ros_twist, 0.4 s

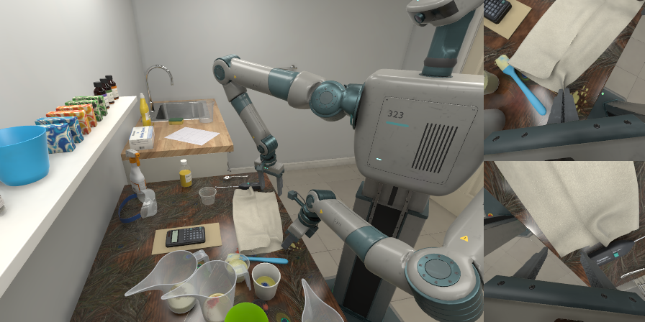R -43 -481 830, -21 2 -98, -7 -100 -1, 84. L 221 -277 816, -4 -37 -93, -99 11 0, 3. Camera 862 -38 1508, -73 -50 -46, -56 83 0

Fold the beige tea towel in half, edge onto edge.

right_twist: {linear: {x: 0.003, y: 0.001, z: -0.030}, angular: {x: 0.00, y: 0.00, z: 0.00}}
right_gripper: {position: 0.084}
left_twist: {linear: {x: 0.000, y: 0.000, z: 0.000}, angular: {x: 0.00, y: 0.00, z: 0.00}}
left_gripper: {position: 0.005}
